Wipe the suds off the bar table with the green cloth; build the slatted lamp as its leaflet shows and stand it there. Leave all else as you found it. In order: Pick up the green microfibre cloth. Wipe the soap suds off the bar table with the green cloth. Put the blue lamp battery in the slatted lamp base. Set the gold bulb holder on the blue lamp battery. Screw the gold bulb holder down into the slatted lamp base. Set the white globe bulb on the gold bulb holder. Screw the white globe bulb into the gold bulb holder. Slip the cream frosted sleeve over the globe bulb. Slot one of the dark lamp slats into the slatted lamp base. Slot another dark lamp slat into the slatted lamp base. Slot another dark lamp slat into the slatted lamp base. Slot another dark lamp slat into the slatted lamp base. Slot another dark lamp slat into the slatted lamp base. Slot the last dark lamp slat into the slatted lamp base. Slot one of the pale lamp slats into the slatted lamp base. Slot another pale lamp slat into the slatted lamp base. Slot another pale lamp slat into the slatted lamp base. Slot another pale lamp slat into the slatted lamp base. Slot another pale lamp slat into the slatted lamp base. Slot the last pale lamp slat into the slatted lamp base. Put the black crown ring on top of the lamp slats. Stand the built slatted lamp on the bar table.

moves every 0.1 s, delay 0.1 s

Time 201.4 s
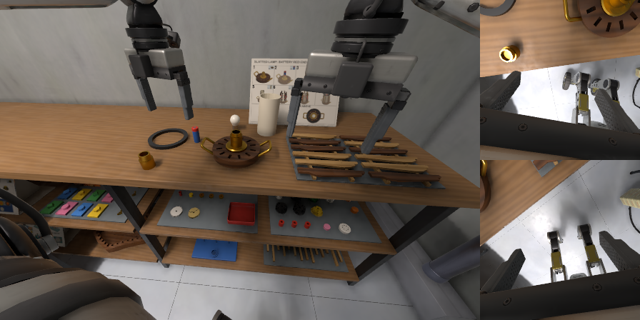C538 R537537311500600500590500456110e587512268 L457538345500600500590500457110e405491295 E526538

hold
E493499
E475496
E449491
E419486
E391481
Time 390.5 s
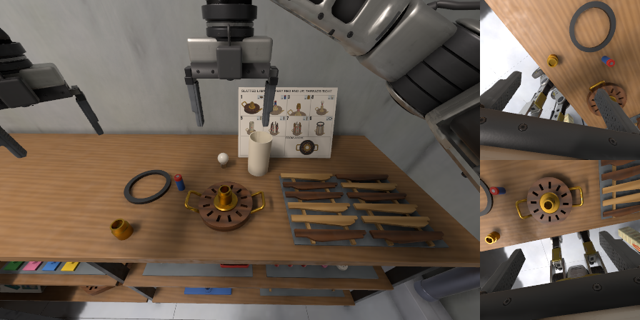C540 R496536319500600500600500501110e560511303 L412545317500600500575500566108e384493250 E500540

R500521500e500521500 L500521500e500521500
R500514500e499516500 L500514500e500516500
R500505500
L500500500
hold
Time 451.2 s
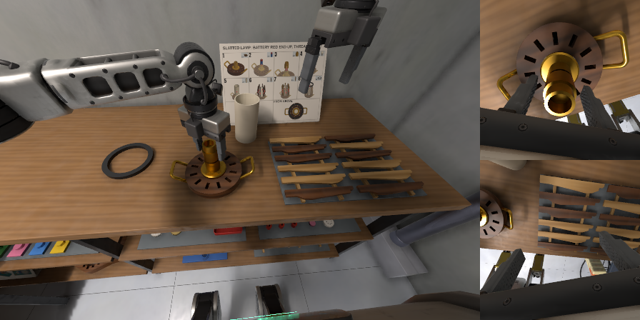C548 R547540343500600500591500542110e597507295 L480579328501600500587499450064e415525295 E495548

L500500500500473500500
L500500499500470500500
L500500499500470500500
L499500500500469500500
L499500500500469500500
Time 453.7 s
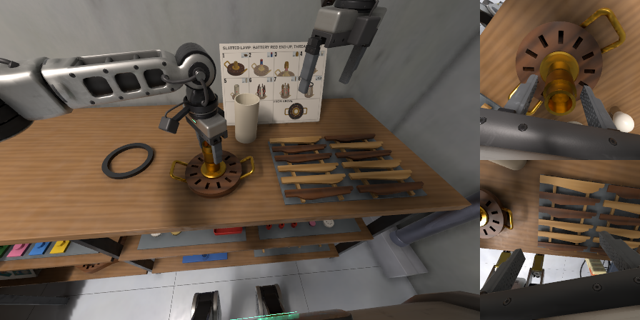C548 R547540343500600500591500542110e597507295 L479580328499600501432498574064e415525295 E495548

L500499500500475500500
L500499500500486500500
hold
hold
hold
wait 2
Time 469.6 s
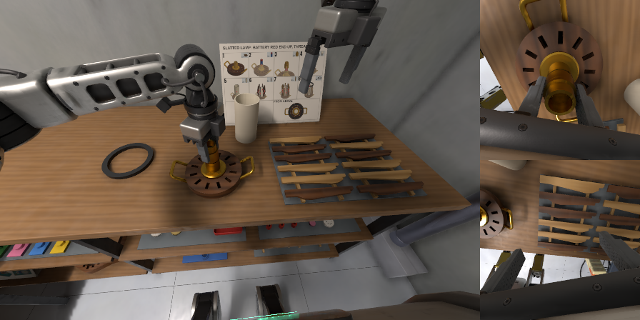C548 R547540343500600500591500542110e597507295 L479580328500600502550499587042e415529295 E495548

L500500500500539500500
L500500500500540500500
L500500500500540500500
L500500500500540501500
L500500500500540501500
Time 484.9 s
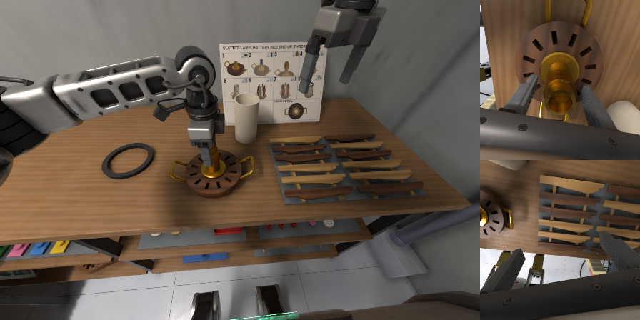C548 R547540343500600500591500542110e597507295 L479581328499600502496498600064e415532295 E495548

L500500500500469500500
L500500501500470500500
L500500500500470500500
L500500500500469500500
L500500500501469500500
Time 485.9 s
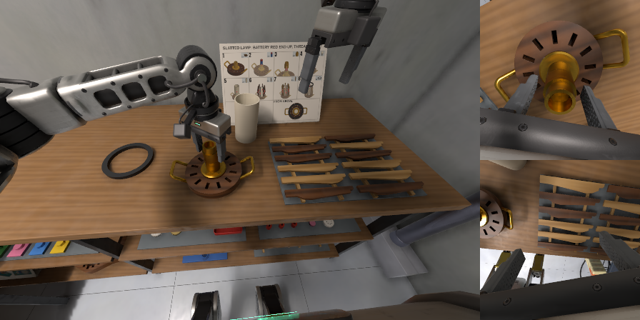C548 R547540343500600500591500542110e597507296 L479581328498600501414498551064e416533296 E495548

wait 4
L500500500500500500494
hold
L501500500500500500494
hold
L500500500500500500494
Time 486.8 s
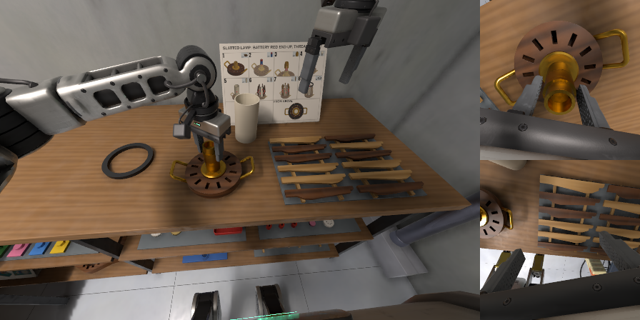C548 R547540343500600500591500542110e597507295 L479581328498600501414498551051e416533296 E495548

hold
L500500500500500500494
hold
L500500500500500500494
hold
L500500500500500500494
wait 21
L500500500500506500500
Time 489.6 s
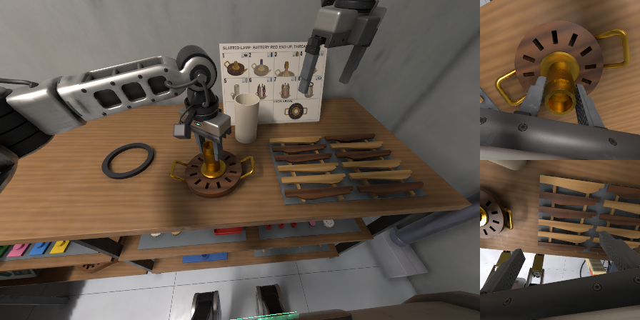C548 R547540343500600500591500542110e597507295 L479581328498600501414498551042e416533296 E495548

L500500500500521500500
L500500500500535501500
L500500500500539501500
L500500500500539500500
L500500500500540500500
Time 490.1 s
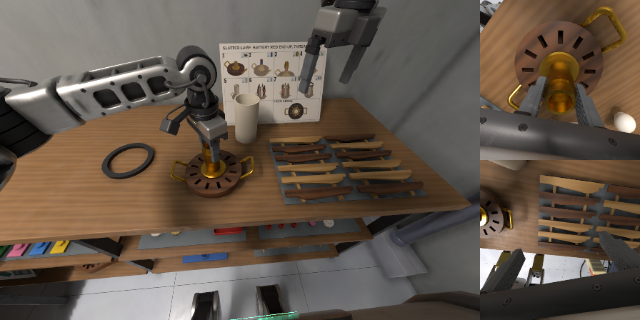C548 R547540343500600500591500542110e597507295 L479581328498600501443498582042e416532296 E495548

L500500500500540501500
L500500500500540501500
L500500500500540500500
L500500500500540500500
L500500500500541500500
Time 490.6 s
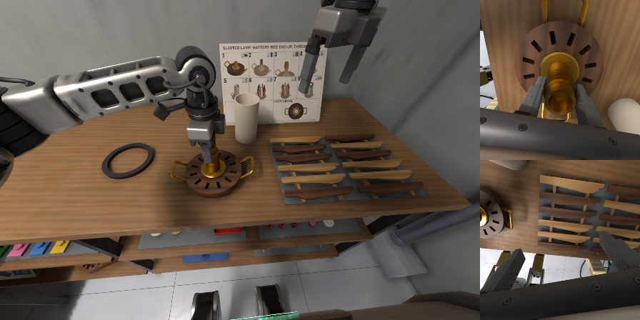C548 R547540343500600500591500542110e597507295 L479581328499600502514498599042e415532295 E495548

L500500500500495500500
L500500500501478500504
hold
L500500500501499499504
hold
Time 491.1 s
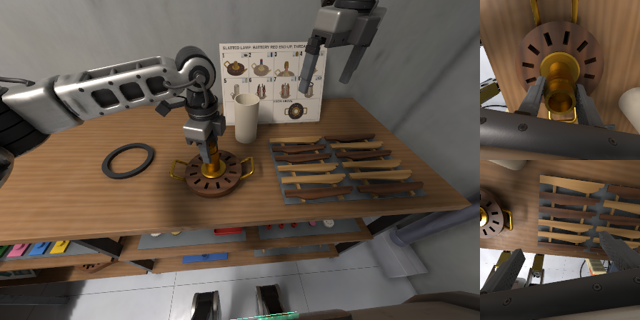C548 R547540343500600500591500542110e597507295 L480581328499600501524499597042e415532295 E495548

L500500500500500500521
hold
hold
hold
hold
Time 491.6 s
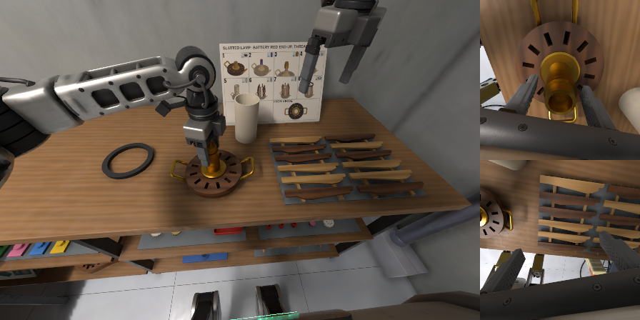C548 R547540343500600500591500542110e597507295 L480581328499600501524499597063e415532295 E495548

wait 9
L500500500500494500500
L500500500500482500500
L500500500500473500500
L500500500500470500500
L500500500500469500500
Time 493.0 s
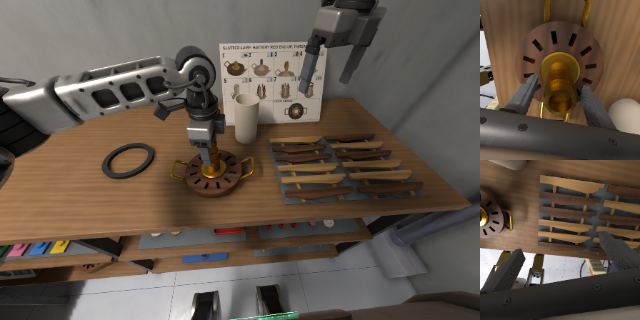C548 R547540343500600500591500542110e597507295 L479581328499600501495499600063e415532296 E495548

L500500500500469500500
L500500500500469500500
L499500500500469500500
L499500500500470500500
L500500500501476500500
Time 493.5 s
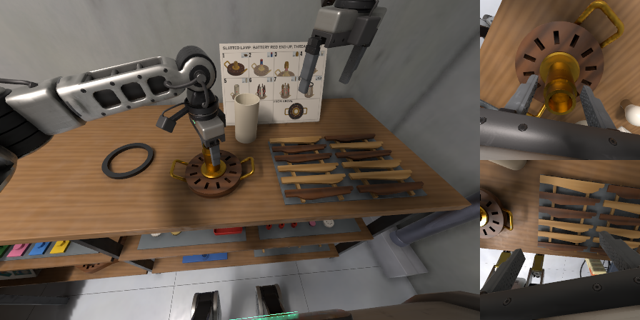C548 R547540343500600500591500542110e597507295 L479581328499600500441499580063e415533296 E495548

L500500500501487500500
hold
L500500500
hold
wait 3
L500500500500500500494
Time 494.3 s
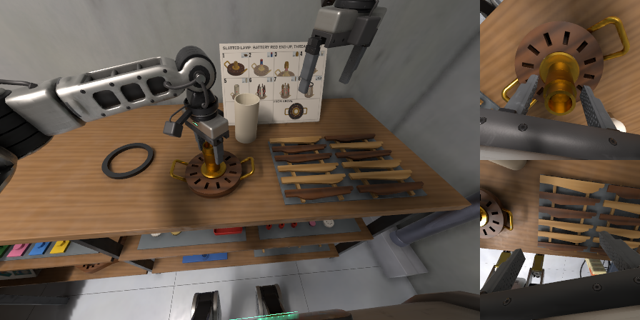C548 R547540343500600500591500542110e597507295 L479581328499600501428498569063e415533296 E495548

hold
L500500500500500500494
hold
L500500500500500500494
hold
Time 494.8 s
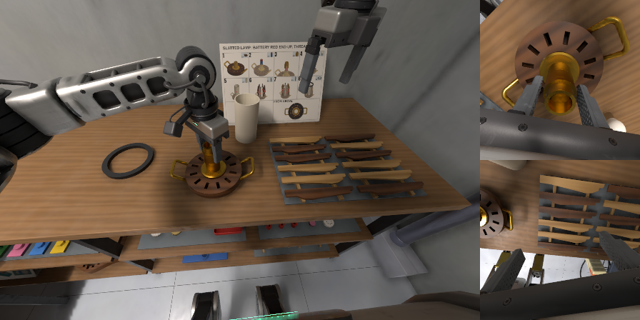C548 R547540343500600500591500542110e597507295 L479581328499600501428498569044e415533296 E495548

L500500500500500500494
hold
L500500500500500500494
hold
L500500500500500500494
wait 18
L500500500500502500500
L500500500500506500500
L500500500500510500500
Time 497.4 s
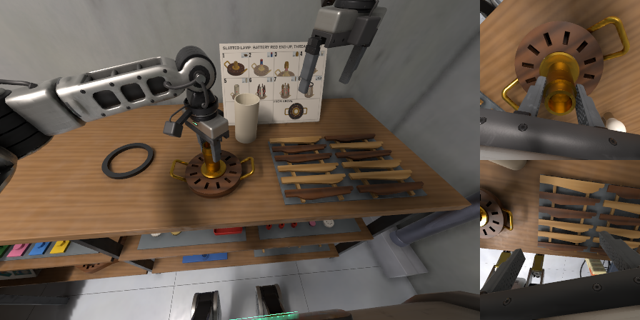C548 R547540343500600500591500542110e597507295 L479581328499600501429499570042e415533295 E495548

L500500500500500500500
hold
hold
hold
hold
L500500500500499500521
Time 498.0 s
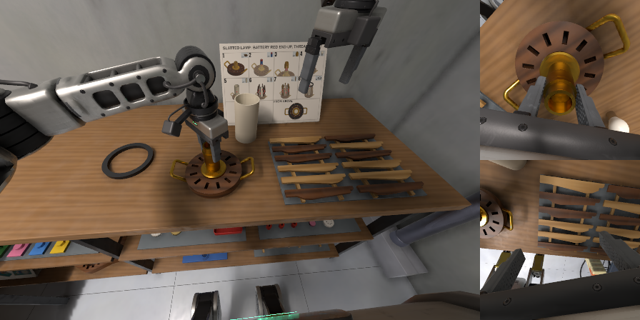C548 R547540343500600500591500542110e597507295 L479581328499600501430499572042e415533295 E495548

hold
hold
hold
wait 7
L500491500500499500504
L501480500500497500503
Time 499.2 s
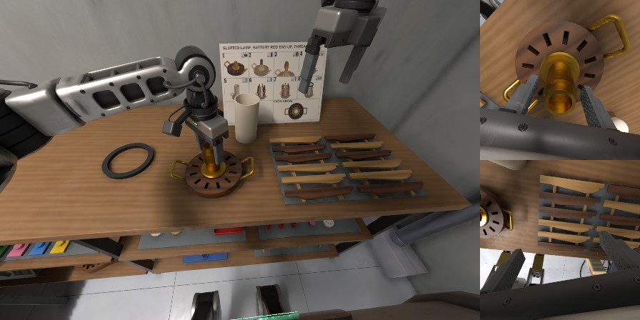C548 R547540343500600500591500542110e597507295 L479581328499600501430499571063e415533295 E495548

L500470502500494500500
L499467506500491499505
L495478520502489498500
L492493533503487498507
L490501539504485498500
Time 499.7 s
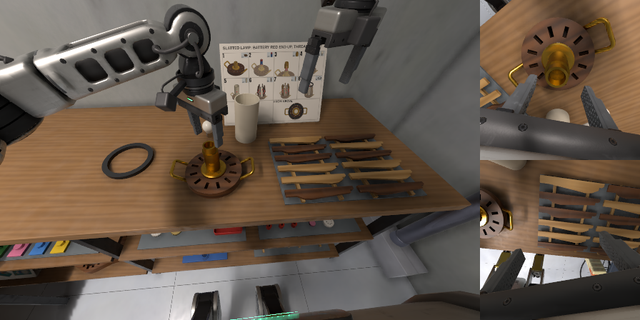C548 R547540343500600500591500542110e597507296 L478567334501600503420499559066e417527296 E495548

L491501541504485498506
L491500540504485498500
L491502539505485498500
L492510538506487498500
L493519538507489498500
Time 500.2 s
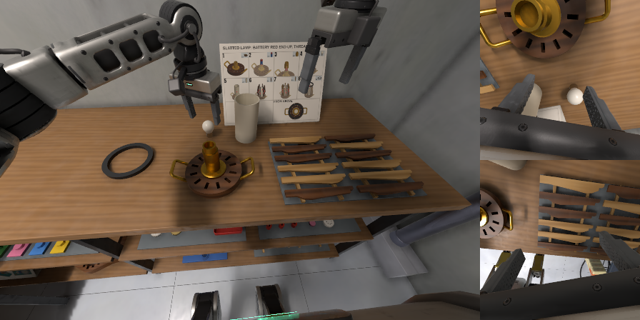C548 R547540343500600500591500542110e597507295 L473568355503599510406500535072e423527298 E495548

L493523538507490498500
L493523536506491498500
L494518530506493499500
L496513522505495499500
L498507512
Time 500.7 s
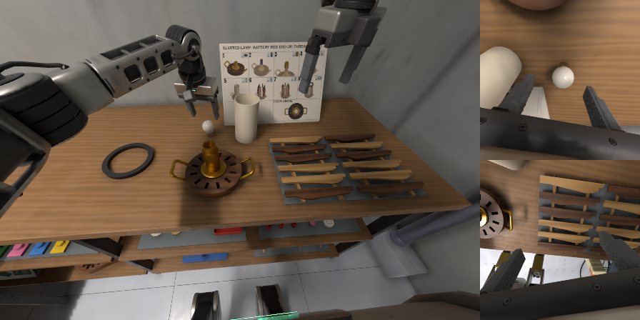C548 R547540343500600500591500542110e597507295 L469579373504598521402500519072e430531300 E495548

L499502504501499500500
hold
hold
hold
L500506501
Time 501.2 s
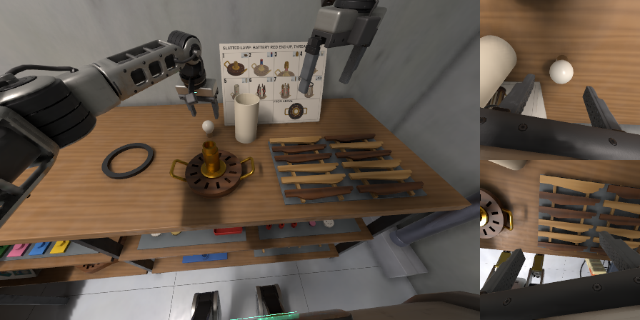C548 R547540343500600500591500542110e597507296 L469580375504597522401500517072e431531300 E495548

L500513503
L500520505
L499524506
L499526506
L500525506
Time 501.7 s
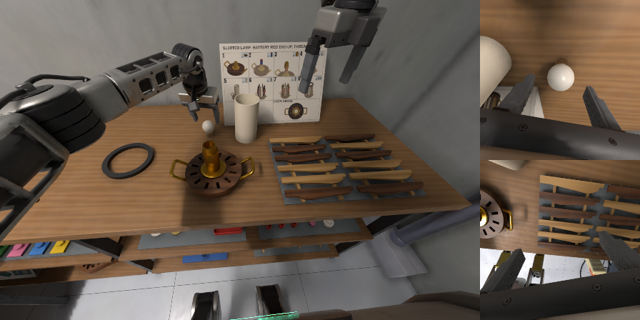C548 R547540343500600500591500542110e597507295 L468588377504597522401500517072e433535301 E495548

L500520505
L501514503
L500507502
hold
hold
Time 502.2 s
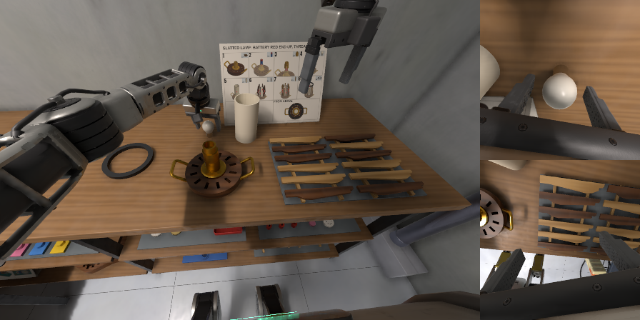C548 R547540343500600500591500542110e597507295 L468597379504597522401500517072e438539301 E495548

hold
L500500500500500500496
hold
L500500500500500500496
hold
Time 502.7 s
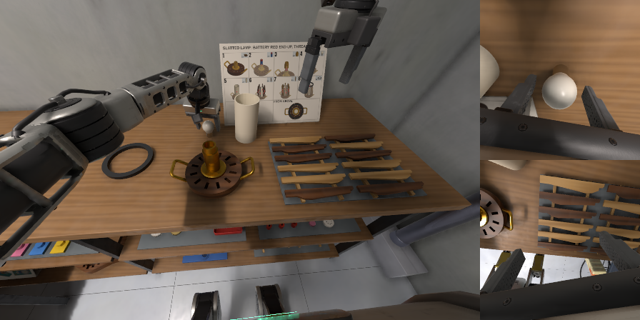C548 R547540343500600500591500542110e597507295 L468597379504597522401500517064e438539301 E495548

L500500500500500500496
hold
L500500500500500500496
hold
L500500500500500500496
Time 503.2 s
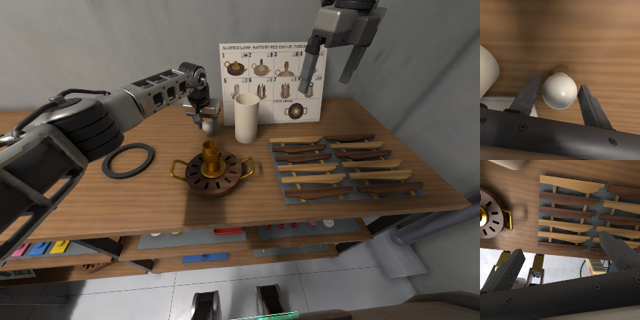C548 R547540343500600500591500542110e597507295 L468597379504597522401500517056e438539301 E495548

hold
L500500500500500500496
hold
L500500500500500500496
hold
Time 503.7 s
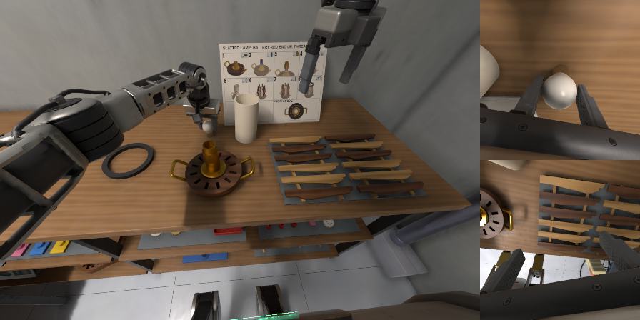C548 R547540343500600500591500542110e597507295 L468597379504597522401500517044e438539301 E495548

L500500500500500500496
hold
L500500500500500500496
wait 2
L500490499
L500479499
L499467499
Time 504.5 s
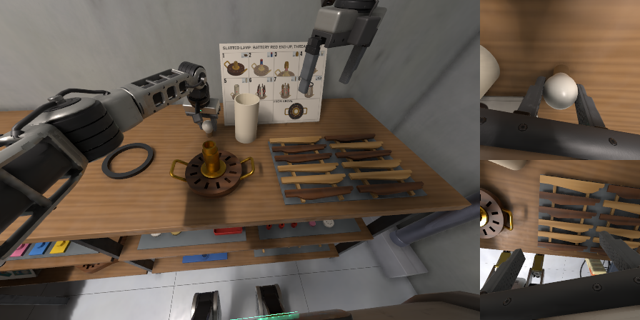C548 R547540343500600500591500542110e597507295 L469594379504597523401500517043e437537301 E495548

L499461497499498500500
L500463491499492500500
L503470484500487500500
L504475482500483500500
L504477481499482500500
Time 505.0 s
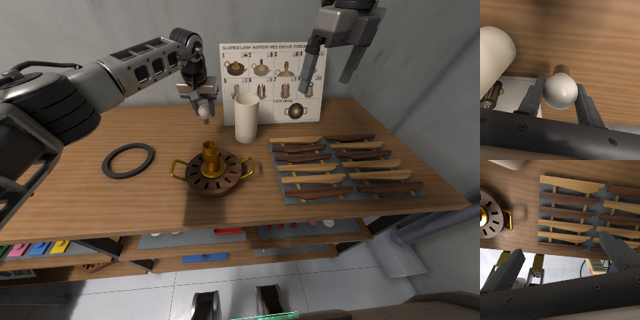C548 R547540343500600500591500542110e597507295 L469577375501597523400500506043e432529301 E495548

L504475482499483500500
L504474482500483500500
L503475482500482500500
L503479481499482500500
L503487480499482500500
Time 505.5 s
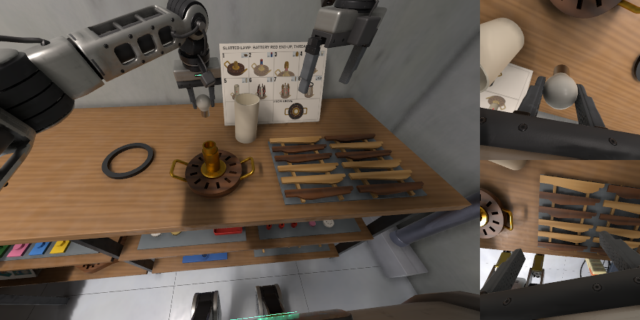C548 R547540343500600500591500542110e597507296 L471563364493597522405500470043e428522299 E495548

L503494479500482500500
L503497479500483500500
L504497479499483500500
L505497478499482500500e498495499
L504498478500482500500e497490498
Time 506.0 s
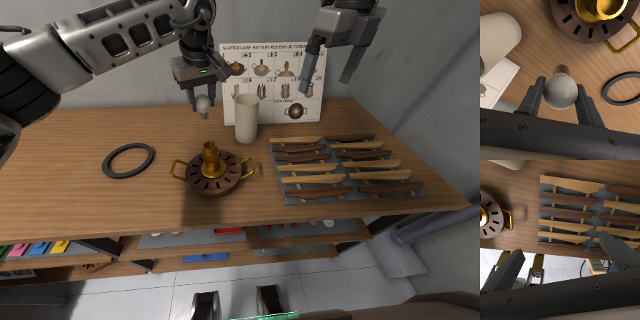C548 R547540343500600500591500542110e597506295 L473559353486597518420500440043e425520299 E495548

L503498478500483500500e497487497
L504498479499483500500e499486497
L505497479499482500500e500485497
L505498478499482500500e501485497
L505499478500482500500e501485497
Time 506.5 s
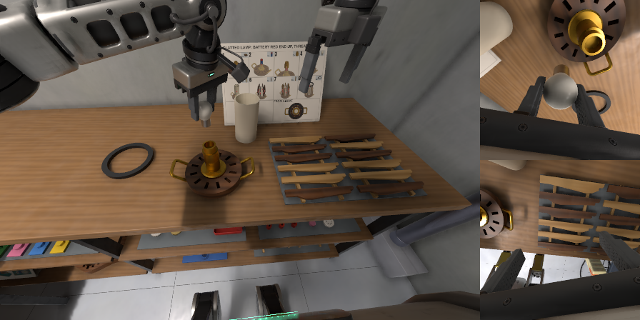C548 R547540343500600500591500542110e597507296 L476558341481597512444500417043e425512297 E495548

L505499479500482500500e501484496
L505498479500483500500e502483496
L505499480499484500500e502485496
L503506486499489500500
L501513493500495500500
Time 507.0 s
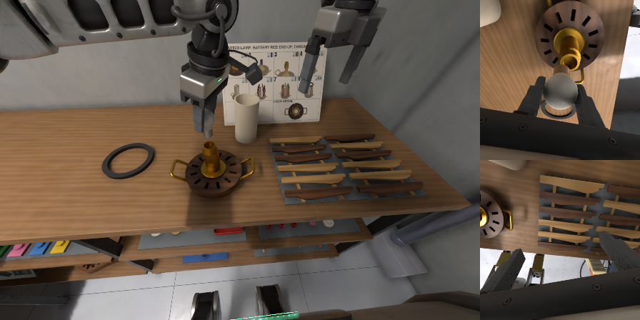C548 R547540343500600500591500542110e597507296 L478558330478597506472499404043e425505295 E495548

L500510498500498500500
L500503500
hold
hold
L500500500
L500501499
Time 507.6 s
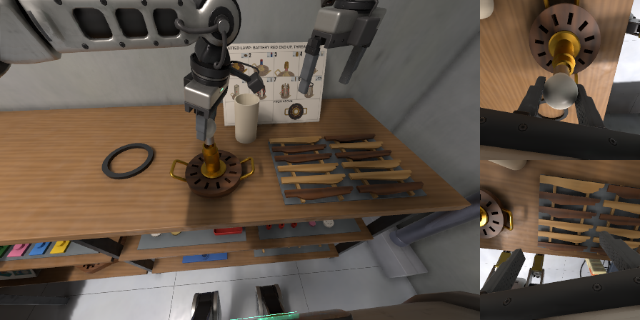C548 R547540343500600500591500542110e597507295 L478561329478597505475499403043e425507296 E495548

L500502498
L499502497
L499502498
L500502499
L500503499
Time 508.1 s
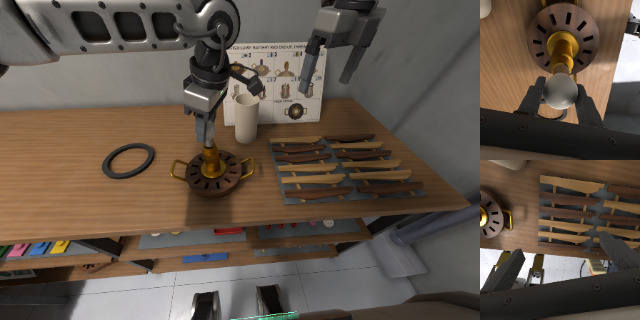C548 R547540343500600500591500542110e597507296 L478562328478597505475499403043e425507296 E495548

L500503499
L500503500
L500503500
L500503500
L500500500
hold
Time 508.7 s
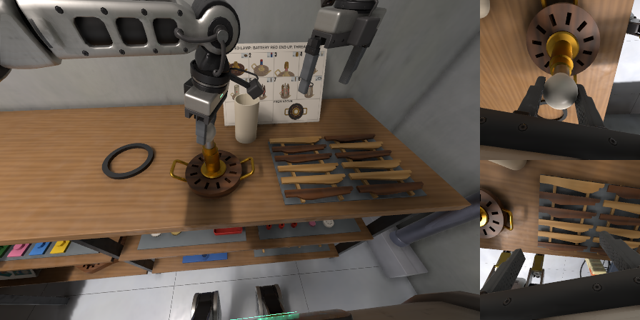C548 R547540343500600500591500542110e597507296 L478564328478597505475499403043e424508296 E495548

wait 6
L501501500
L501502500500506500500
L500503500500514499500
L500503500500518499500
L500502500500520500500
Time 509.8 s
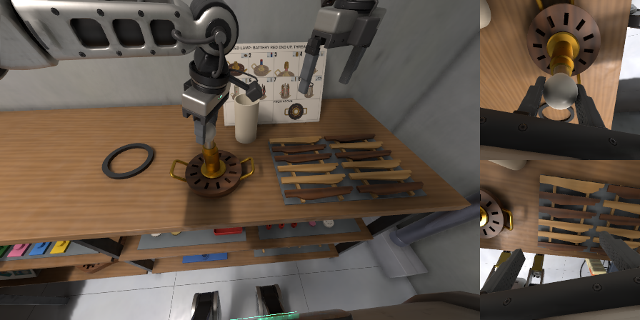C548 R547540343500600500591500542110e597507296 L478564328479597508462500407043e424508295 E495548

L501500500500520500500
L501501500500519500500
L500502500500519500500
L500502500500520500500
L501502500500519500500
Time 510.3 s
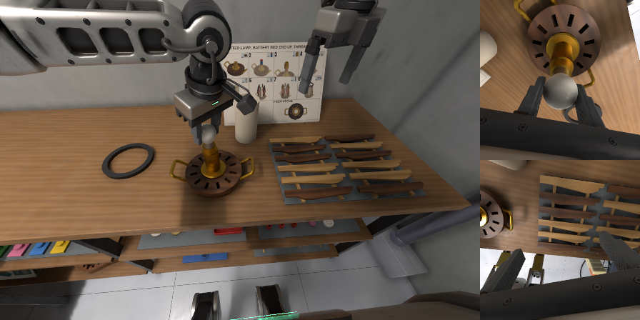C548 R547540343500600500591500542110e597507295 L479565328484597517428500430043e419509294 E495548

L501502500500519500500
L500502500500519500500
L501502499499519500500
L500502499499519500500
L500502498500520500500
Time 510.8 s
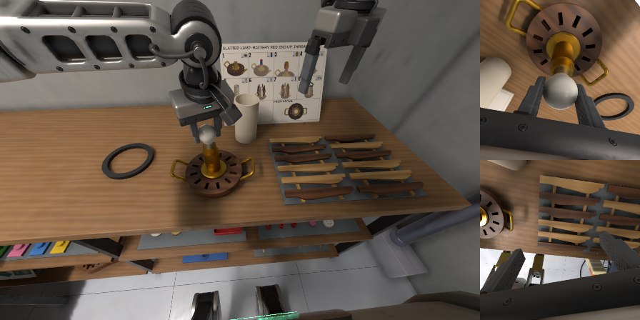C548 R547540343500600500591500542110e597507295 L479565329491597521408500460043e416511293 E495548

L500502498500520500500
L500502498499519500500
L500503498499519500500
L500502498499519500500
L500502498499519500500
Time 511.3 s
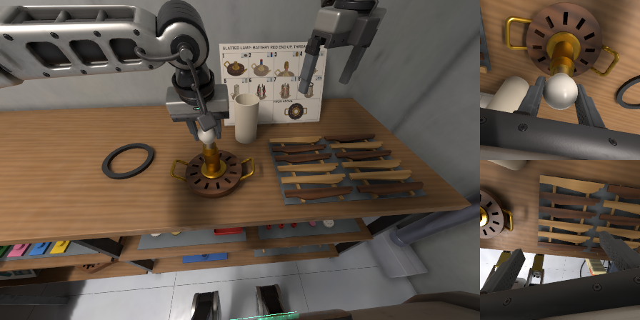C548 R547540343500600500591500542110e597507295 L479565329498597523400500492043e412512292 E495548

L500502498500519500500
L500503497500519500500
L500503497499520500500
L499502497499520501500
L499503497499519501500
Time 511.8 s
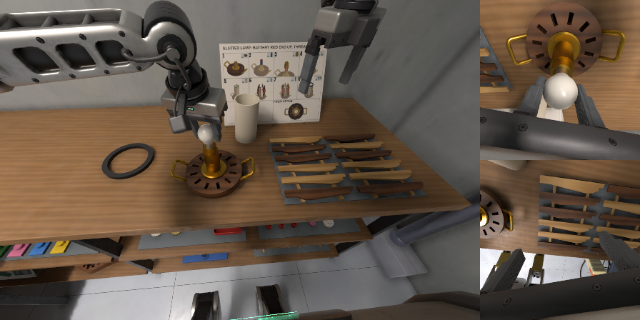C548 R547540343500600500591500542110e597507295 L480565329507597523404500529043e409514291 E495548

L499503498499519501500
L499502498499519501500
L499502497499519501500
L499503497500519501500
L499503498500519500500
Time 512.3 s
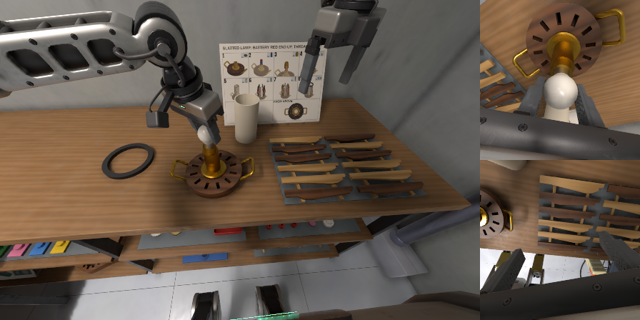C548 R547540343500600500591500542110e597507295 L480566329515597519423500564043e406517290 E495548

L499503498499519500500
L499502497499520501500
L499502497499520501500
L499503498499519501500
L499503498499519501500
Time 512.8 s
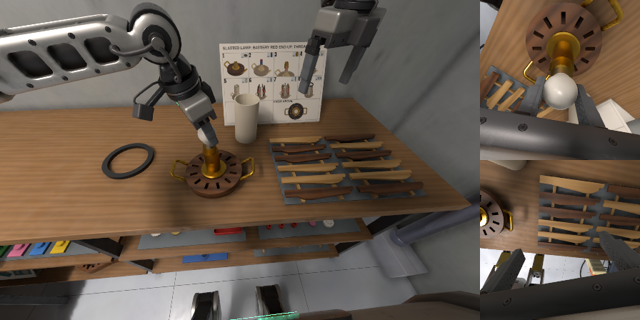C548 R547540343500600500591500542110e597507295 L481566328520597513448500585043e405519289 E495548

L498502497500519500500
L498502497500519500500
L498503498499519501500
L499503498499520501500
L498503498500519501500
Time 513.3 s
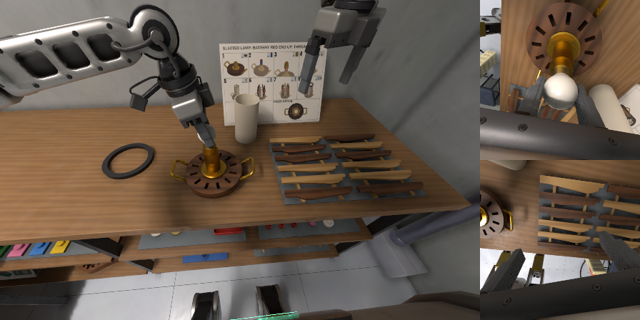C548 R547540343500600500591500542110e597507295 L481566328523597504485500599043e406522290 E495548

L498502498500519501500
L498503498500519501500
L498503498499519500500
L498502498499520500500
L498502498500520501500
